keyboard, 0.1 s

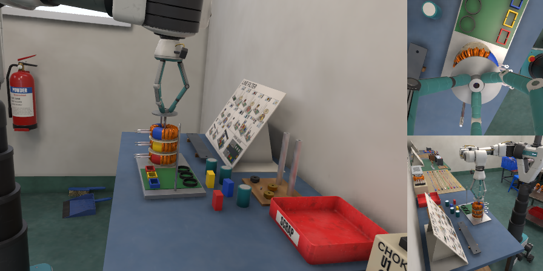R -100 184 928, 0 100 0, -100 0 -9, 18, tips 0 -14 199, 14 8 200, -14 10 200. Base. Camera 373, 2 27 96, 100 -9 0

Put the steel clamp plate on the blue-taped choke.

> f2 x15
